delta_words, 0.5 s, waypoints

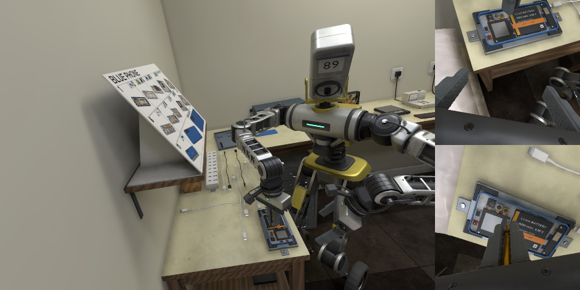R 101 552 543, 0 100 -1, -60 0 80, 9. L 238 544 491, -54 79 29, 47 0 88, 107. Base. Camera 612, -7 41 91, 99 17 0

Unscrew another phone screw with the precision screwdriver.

R down 3 ccw 62 close 9 L right 0 B500500500
